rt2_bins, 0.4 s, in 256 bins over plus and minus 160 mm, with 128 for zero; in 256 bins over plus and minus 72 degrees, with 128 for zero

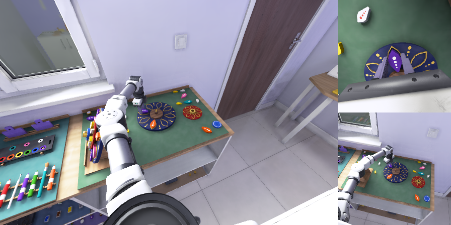R 931 -52 807, 1 0 -100, 89 -46 1, 35. Base. Camera 247 -25 1439, 67 -22 -71, -31 -95 0

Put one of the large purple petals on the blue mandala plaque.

0 128 130 124 128 128 128 198 128 128 128
